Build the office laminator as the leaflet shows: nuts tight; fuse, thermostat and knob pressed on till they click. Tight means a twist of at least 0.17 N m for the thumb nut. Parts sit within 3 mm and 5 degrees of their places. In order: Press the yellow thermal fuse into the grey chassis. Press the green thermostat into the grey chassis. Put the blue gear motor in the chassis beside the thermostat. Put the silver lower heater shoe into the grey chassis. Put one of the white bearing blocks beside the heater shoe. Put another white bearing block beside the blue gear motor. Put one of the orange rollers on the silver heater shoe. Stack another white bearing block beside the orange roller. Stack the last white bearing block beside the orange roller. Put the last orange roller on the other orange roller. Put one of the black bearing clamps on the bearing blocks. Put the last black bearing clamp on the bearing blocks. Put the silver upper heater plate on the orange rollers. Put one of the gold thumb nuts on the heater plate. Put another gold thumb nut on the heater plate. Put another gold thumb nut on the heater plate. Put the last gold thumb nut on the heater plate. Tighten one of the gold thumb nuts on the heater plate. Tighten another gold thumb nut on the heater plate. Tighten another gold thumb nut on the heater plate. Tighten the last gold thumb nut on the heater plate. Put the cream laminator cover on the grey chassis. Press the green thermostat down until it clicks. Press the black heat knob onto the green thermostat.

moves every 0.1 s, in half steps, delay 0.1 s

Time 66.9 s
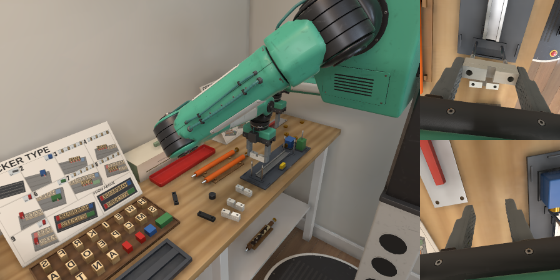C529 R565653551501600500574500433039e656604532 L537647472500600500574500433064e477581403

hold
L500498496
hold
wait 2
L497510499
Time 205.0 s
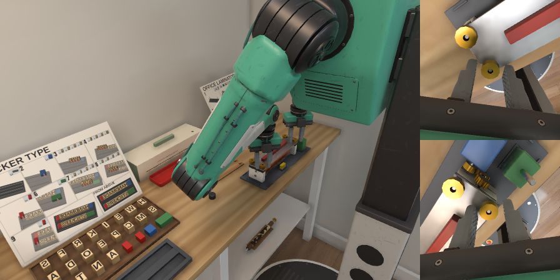C529 R583654514500600501591499541033e676595506 L541653468501600500591499541034e491610390

R501498497497388499500 L501500497501388502500
R501498497499396498500 L501500497500396500500e573530467
R501498497500432500500 L501498497500432500500
R500498496500472500500 L501498497501472502500
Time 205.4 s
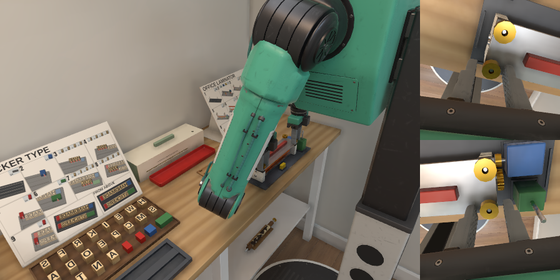C529 R583654514500600501546499589033e675586521 L541654468501600500546500589034e505616384

R498500496500494500500
hold
hold
hold
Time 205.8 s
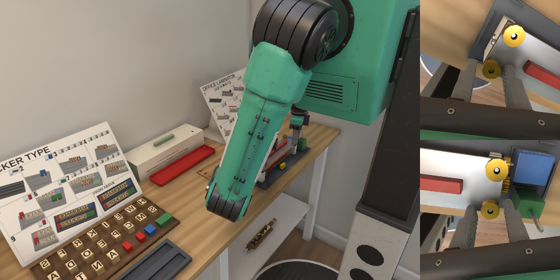C529 R583654514500600500541499591033e675586522 L541654468500600500540500591034e506616384

R501498497500546500486 L501498497500546500486
R501498497501592502500 L501498497500592500500
R501498497500612500500 L498500496500612500500e416462538
R498498501500614500500 L498500496502614499500
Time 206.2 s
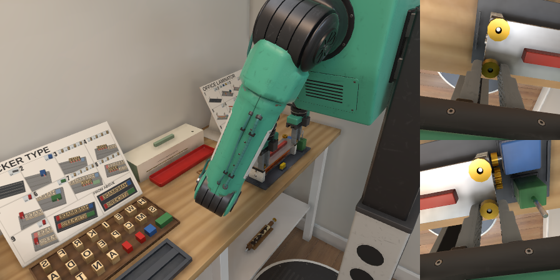C529 R583654514500600500582500558021e676592511 L542654467500600500581500558021e495612388

R498498501500612500500 L499498498500614500500
R500498500503612501500 L499498498500614500500
R502500499503612501500 L500498500500614500500
R502500499500612500500e467546394 L502498499500612500500e443450552
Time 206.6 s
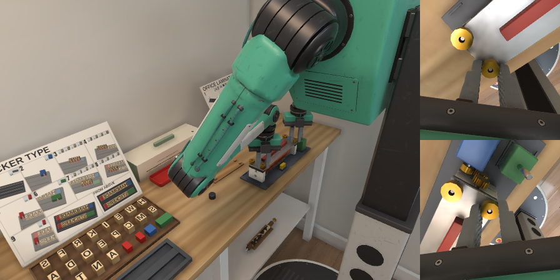C529 R583654514500600501598500478022e673603490 L541654467500600500598500479021e481602397

R504500498500612500500 L502498499500612500500
R504500498500612500500 L502498499500614500500
R504500498500612500500e436532389 L504498498501614502500
R503500496500612500500 L504498498501612502500
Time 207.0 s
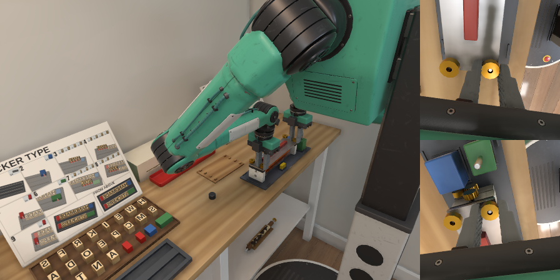C529 R583654515500600500550500413022e662611466 L541654468500600500550500413021e471591408

R503500496500612500500e417522396 L505496497500612500500
R500500496500606500500 L505496496499606498500
R500500496500568500500 L505496496499568498500
R498500496502520499512 L503496496500520500512
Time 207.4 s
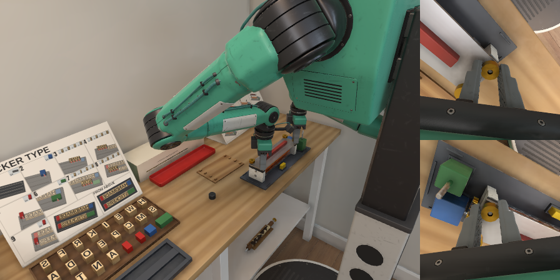C529 R583654515500600500481500402021e646614447 L541654468500600500482500402021e466581417

R498500496502460499500e538498542 L503496496500460500500
R499500498500412500500 L504498498500412500500
R501500502498388501500e587484607 L502500499500390500500
R500498500498384501500 L500500500500388500500
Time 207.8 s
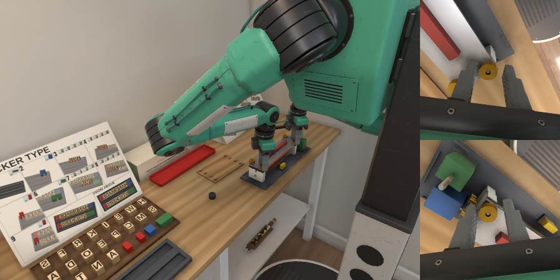C529 R583654514501600501531500405034e658612460 L541654468500600500532500405033e469589410

R500498500500384500500e572470619 L499498498500388500500
R499498498500384500500 L498498496500388500500
R499498498498384501500 L498500496501386502500e543546455
R499496498498386501500 L501500497501388502500
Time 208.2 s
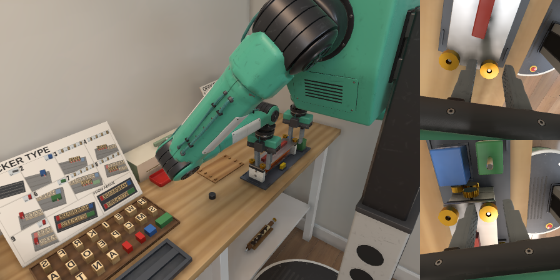C529 R583654514501600501595500469034e671605484 L541653468500600500596500471033e478600400

R499498498498386501500 L502500499500388500500
R498498496498386501500 L501500497500388500500
R500496496500386500500 L501500497500388500500
R500496496500386500500 L501500497501388502500e567538464
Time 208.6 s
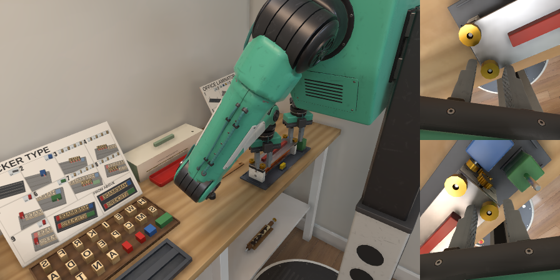C529 R583654514500600501591500541034e676595507 L541654468501600500591499541033e491610390

R501498497499386498500 L499500498501388502500
R502498499497396499500 L499498498500394500500
R499498498498432501500 L501498497500432500500
R498498496500480500486 L501498497501480502486
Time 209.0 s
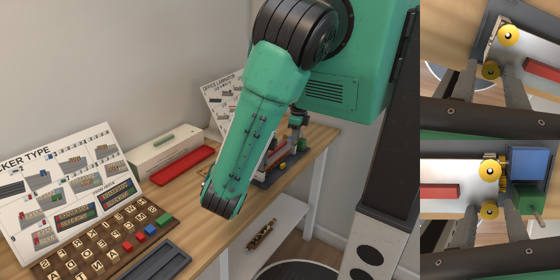C529 R583654515500600500543500590034e675586522 L541654468501600500543500590033e505616384

R500498496500540500500 L499498498503540501500
R498500496500588500500 L500498500502588499500e429472532
R500500496500610500500 L499498498500610500500
R499498498501614502500 L499498498501614502500
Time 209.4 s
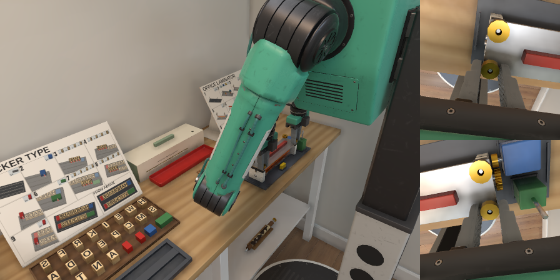C529 R583654514500600500587499549023e675592512 L541654468500600500586500550022e494611389

R499498498501614502500 L501498497501616502500
R499498498501614502500 L501498497500616500500
R499498498500614500500 L501498497500614500500e437450550
R501498497500614500500 L502498499500614500500
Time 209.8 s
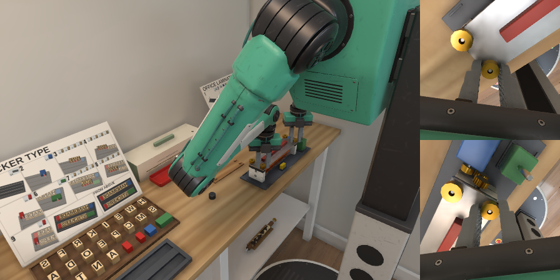C529 R583654514500600500598500479023e672603491 L541654468500600500598500479022e480602398

R501498497501614502500e459542391 L504498498500614500500
R501498497501614502500 L504498498500612500500
R502498495501612502500 L504498498500612500500
R502498495500612500500e427528389 L504498498500612500500
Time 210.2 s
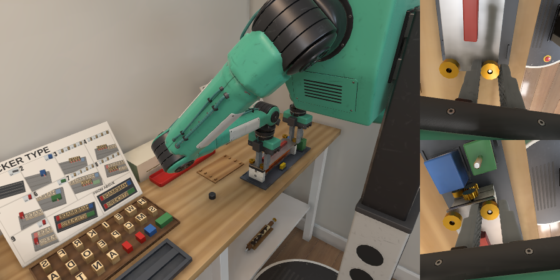C529 R583654515500600501550501413023e662611467 L541654468500600500550500413022e471591408

R502498495500614500500 L503498496500612500500
R505500496500608500500e415514405 L501498497500606500500
R504500494498570501500 L500498496500568500500
R504500494498528501500 L500496496500528500500
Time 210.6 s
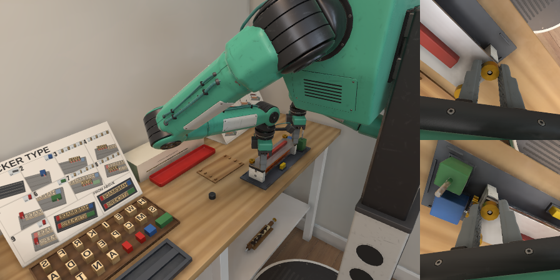C529 R583654515500600501482501402023e647614448 L541654468500600500482500402022e466581417

hold
hold
R501498497500500500500
hold
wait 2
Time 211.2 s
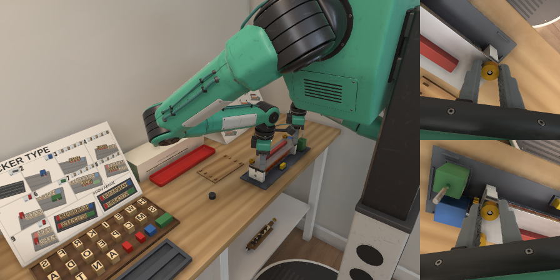C529 R583654515499600501479500402023e646614447 L541654468500600500479500402022e465581418

R503498496501454497515 L500496496500452500511
R503498496501408497511e574492586 L500496496500406500500
R503498496499386498500 L501498497500386500500
R504498498498386501500e579476615 L502500499500386500500
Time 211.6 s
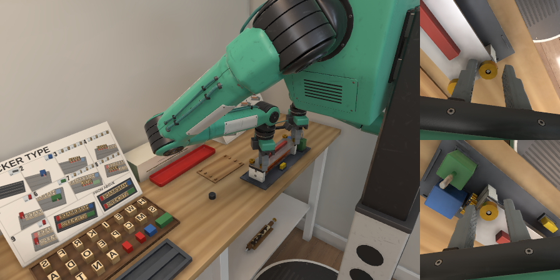C529 R583654514500600501532501405034e658612461 L541654468500600500532500405033e469589410

R500498500498386501500 L500500500500388500500
R499498498500386500500 L499500498500388500500
R499498498500386500500e548458619 L499498498500388500500
R501498497500388500500 L501498497500388500500
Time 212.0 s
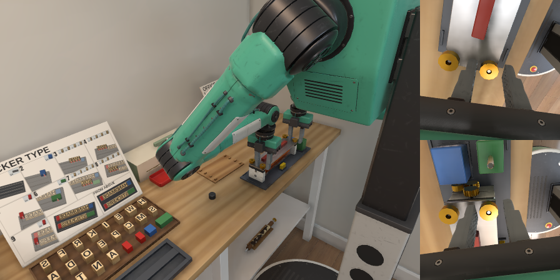C529 R583654514500600501592500460034e671605485 L541654468501600500592499460033e478600400

R501498497498386501500 L501498497501388502500e554542459
R499500498497386499500 L501500497501388502500
R499498498499388498500 L499500498500388500500
R499498498500388500500 L499500498500388500500
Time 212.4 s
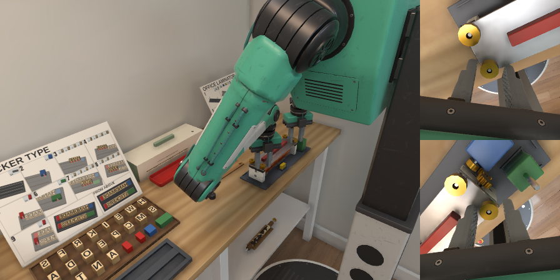C529 R583654514501600501586499550034e675594508 L541654468501600500586500550033e491609390

R499496498498388501500 L501500497501388502500e571536464
R501496497498396501500 L501500497501394502500
R501498497500432500500 L501500497500432500500
R501498497500480500486 L501498497500480500486
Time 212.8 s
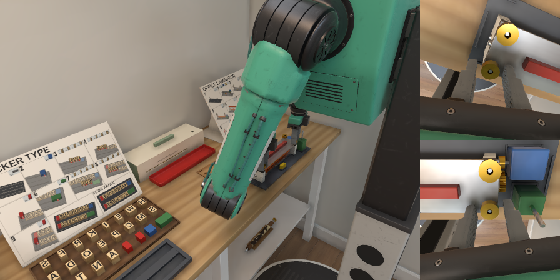C529 R583654514500600501542499591034e675586522 L541654468501600499542500591033e505616384

R498498496500540500500 L498498496503540501500
R498498496500586500500 L498498496503588501500
R498498496500610500500 L498498496500610500500e417464540
R498498496501614502500 L499498498500614500500
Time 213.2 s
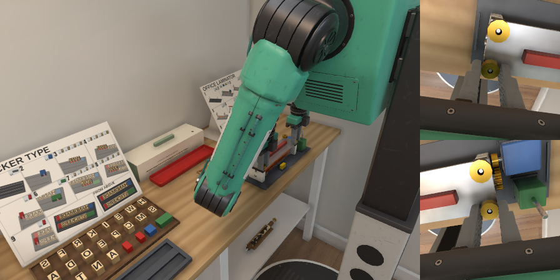C529 R583654514501600500581499558022e675592513 L541654468501600500581499559023e494612388

R499498498501614502500 L499498498501616502500
R501498497501614502500 L499496498501614502500
R501498497500614500500 L501496497500614500500
R501500497500612500500 L501498497500614500500e442446550
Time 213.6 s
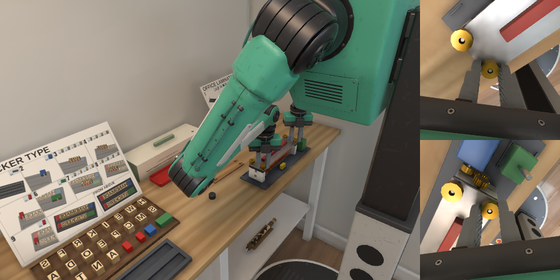C529 R583654514500600500598500479022e673602492 L541654468500600500598500480023e481603397

R501500497500614500500 L502498499500614500500
R503500496501614502500e450538386 L504498498500612500500
R503500496501612502500 L504496498500612500500
R505500496500612500500 L504496498500614500500
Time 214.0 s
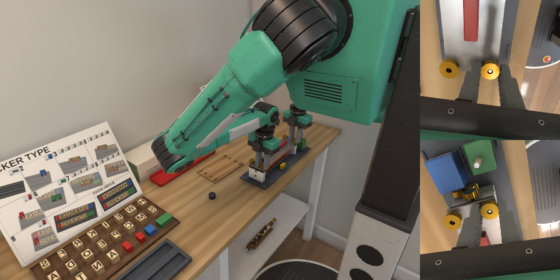C529 R583654515500600501550501413022e663610467 L541654468500600500550500414023e471591408

R505500496500612500500e419522395 L504496498500614500500
R505500496500606500500 L503496496500606500500
R502500495500568500500 L501496497502568499500
R502500495500522500512 L501496497502520499512
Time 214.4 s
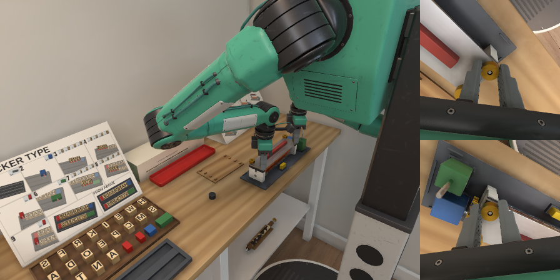C529 R583654515500600501482501402022e647614448 L541654468500600500482500402021e466581417

R500500496500460500500e535498541 L501496497500460500500
R501498497500412500500 L501498497500412500500
R502498499499390498500e581484610 L502500499500390500500
R500498500499386498500 L500500500500386500500
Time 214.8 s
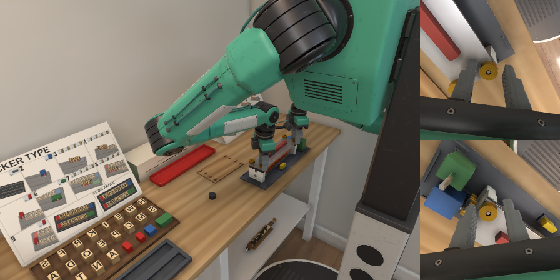C529 R583654514500600501531501405034e659612461 L541654468501600500532500405033e469589410

R498498501498384501500 L499500498498386501500e536550454
R497498499498384501500 L498498496498386501500
R499498498498386501500e549456621 L499498498501388502500
R501498497500388500500 L501498497501388502500
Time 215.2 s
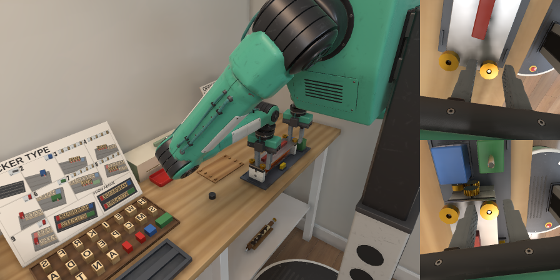C529 R583654514500600501591500459034e671604486 L541653468500600500592500460033e478600400

R502498499500386500500 L501498497500388500500
R501498497498386501500 L501500497500388500500
R499498498498386501500 L501500497501388502500e561540460
R499498498500388500500 L501500497501388502500
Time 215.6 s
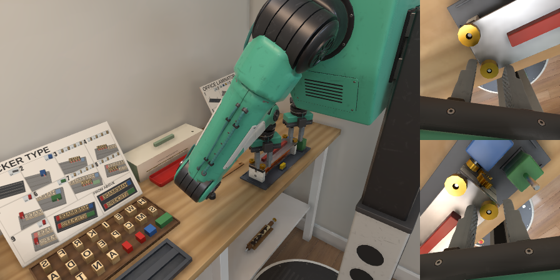C529 R583654514500600501591500541034e676594508 L541654468500600500591500541033e491609391

R499500498499388498500 L501498497500388500500
R500498496499394498500 L500500496500394500500
R501498497500432500500 L498500496501432502500
R501496497498472501500 L501500497501474502500
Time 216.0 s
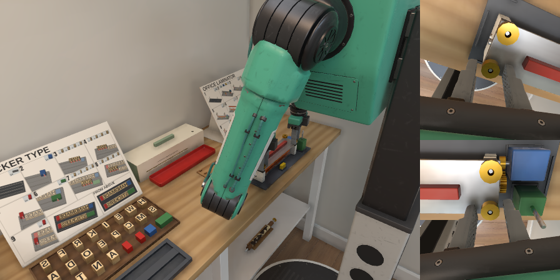C529 R583654514500600501543499590034e674585523 L541654468501600500543500591033e505616384

Le496500502
R499498498500500500500
L499498498502500499500
hold
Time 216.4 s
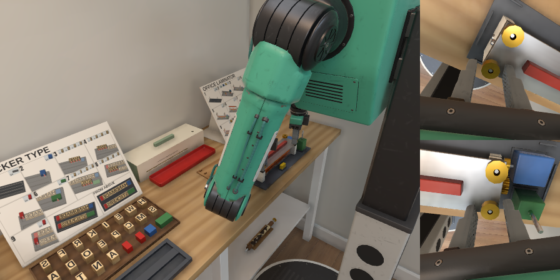C529 R583654514500600500540500591034e674585523 L541654468500600500540500591033e505616384

L501500497500500500500
hold
R501498497500508500486 L499498498500508500486
R501498497500546500500 L499498498500546500500
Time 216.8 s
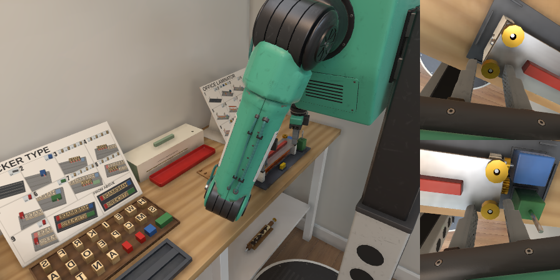C529 R583654514500600500542500591033e674585523 L541654468500600500542500591028e505616384

R499498498500588500500 L501498497500588500500
R499498498500610500500 L501500497500608500500e421464540
R499498498503614501500 L502498499502614499500
R502498499503612501500 L502498499502614499500
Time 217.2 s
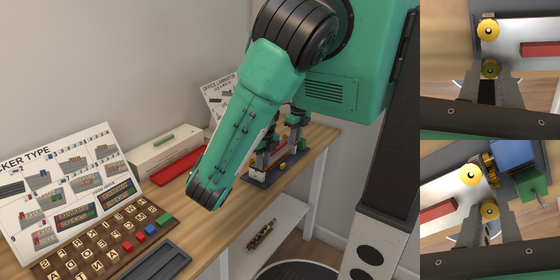C529 R583654514500600500592500539023e676594509 L541654468500600500592500540023e490609391

R502498499500612500500 L502498499500612500500
R504498498500612500500 L502498499501612502500
R504500498500612500500 L502496499503614501500e442448550
R504500498500612500500 L504496498502614499500
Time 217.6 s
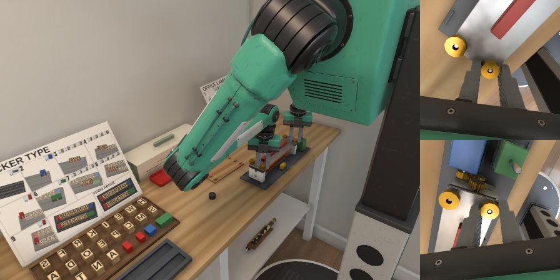C529 R583654515500600500591500459022e672604486 L541654468500600500591500459023e477599400

R504500498500612500500 L504496498500612500500
R503500496502612499500e439534390 L504496498500612500500
R500500496502612499500 L505496497500612500500
R500500496500612500500e420524397 L503496496500612500500
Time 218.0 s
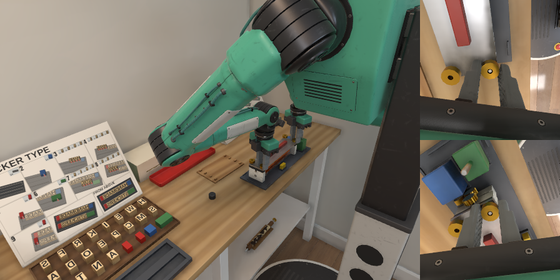C529 R583654515500600500521500402022e659611462 L541654468500600500521500402022e469588411

R498500496501606502500 L503496496500606500500
R498500496501568502500 L500496496500568500500
R498498496500526500500 L500496496500528500500
R499498498500506500500
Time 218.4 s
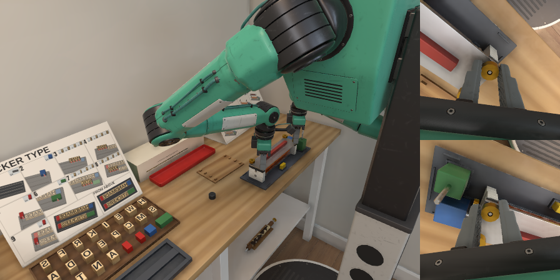C529 R583654515500600500480500402023e648614448 L541654468500600500480500402021e465581418

hold
hold
L501498497500500500500
R498498496
hold
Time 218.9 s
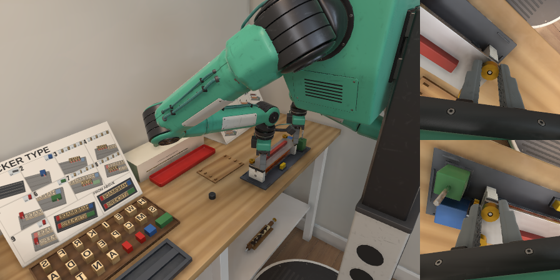C529 R583654515500600500479500402023e647614448 L541654468500600500478500402021e465580418

hold
L501498497500500500500
hold
hold
hold
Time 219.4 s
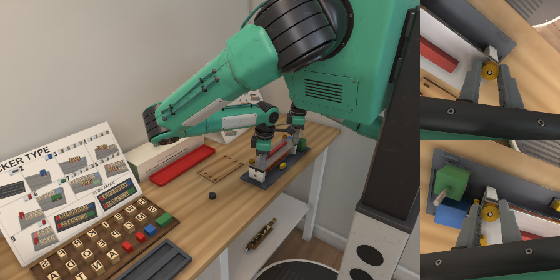C529 R583654515500600500479500402023e647614448 L541654468500600500478500403021e465580418

R498498496500500500514 L501498497500498500510
R498498496500500500509
hold
hold
R502498499500488500500 L500498500500488500500
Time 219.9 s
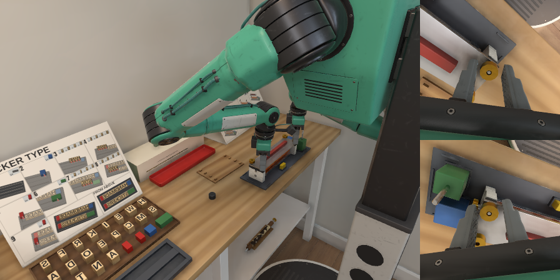C529 R583654514500600500479500402032e647614448 L541654468500600500478500402031e465581418

R502498499500448500500 L500498500500446500500
R501498497500408500500e575488584 L501498497500406500500
R502498499500390500500 L502498495500390500500
R502498499500388500500e578474611 L501498497500388500500
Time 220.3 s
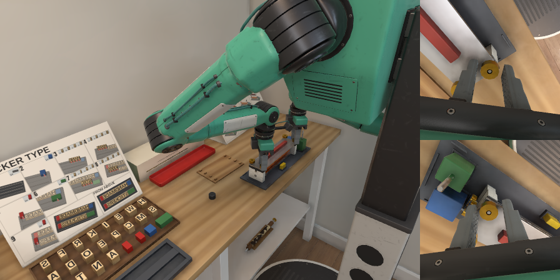C529 R583654514501600501534500406032e659611463 L541653468500600500534500406031e469589410

R501498497498388501500 L499500498500386500500
R501498497498386501500 L499500498500386500500
R499498498498386501500e546456620 L501500497500388500500
R499498498500386500500 L501498497500388500500
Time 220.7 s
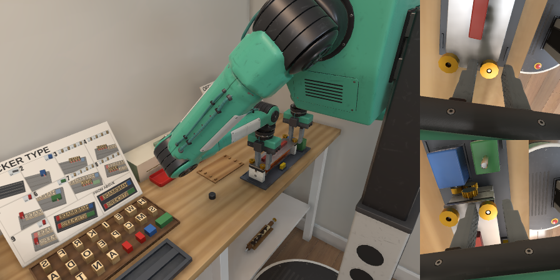C529 R583654514500600501588500453032e672604487 L541653468501600500589499454031e478600399

R499498498500388500500 L499500498499386503500e554544461
R501498497498388501500 L501500497499386503500
R501498497497386499500 L501500497500388500500
R502498499499386498500 L501498497502388499500
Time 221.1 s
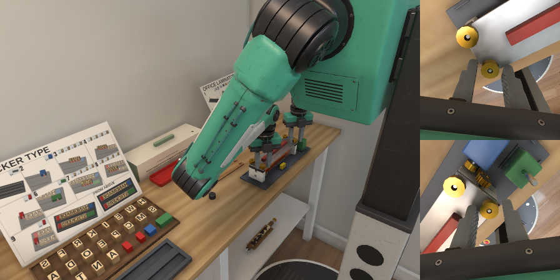C529 R583654514500600500590500544032e676593509 L541654468501600499590500544031e491610390

R500498500500388500500 L501498497501386502500e573536463
R499498498498398501500 L501500497501398502500
R499498498498438501500 L501500497501438502500
hold
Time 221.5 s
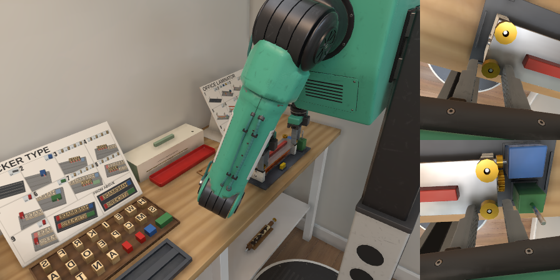C529 R583654515500600500542500591032e674585523 L542654468500600500541500591031e505616384

R501498497500498500500 L499498498500498500500
R501498497500500500483 L499498498500502500483
hold
L500498496500500500500
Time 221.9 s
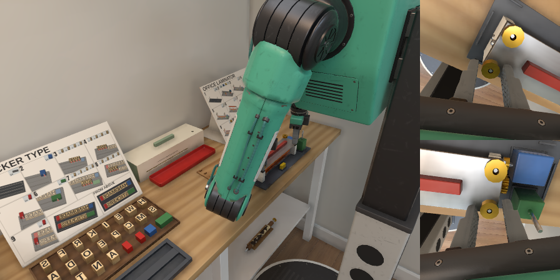C529 R583654514500600500540500591023e675585523 L541654468500600500540500591022e505616384

hold
R499498498502512499500 L500498496500510500491
R499500498502552499490 L501498497500552500500
R499500498500592500500 L501498497500592500500e429472532
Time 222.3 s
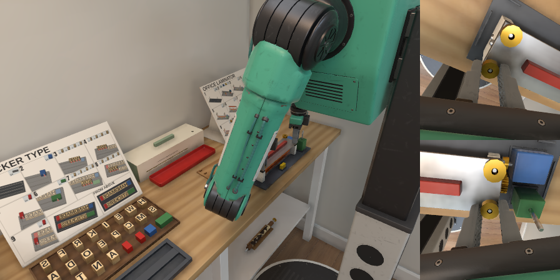C529 R583654514500600500555499584022e675587521 L541654468500600500554500584022e502615385

R501500497500610500500 L501498497500610500500
R501498497501612502500 L501498497500614500500
R501498497501614502500 L501498497500614500500
R501498497500472500500 L501498497500470500500
